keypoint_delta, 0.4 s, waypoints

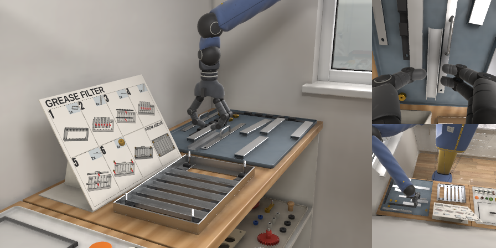R 79 435 1459, 0 100 0, 87 0 -49, 31, tips 0 -28 158, 15 26 160, -15 25 160. Base. Camera 488, 0 28 96, 100 1 0

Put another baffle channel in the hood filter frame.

R499537500497501503505501498t500499500i500502500m500502500
